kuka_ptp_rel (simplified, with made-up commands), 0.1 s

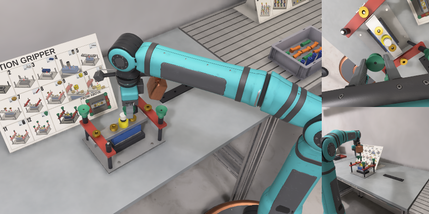R joints -32 -8 98 -1 90 149, 498 270 205, 0 -1 -100, 89 -46 1, 38. Base. Camera -172 696 1031, 54 -45 -72, -60 -80 4

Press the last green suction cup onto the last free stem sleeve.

PTP_REL {A1 -2.23, A2 0.71, A3 -0.32, A4 0.08, A5 -0.41, A6 2.54}
GRIP(23.0)
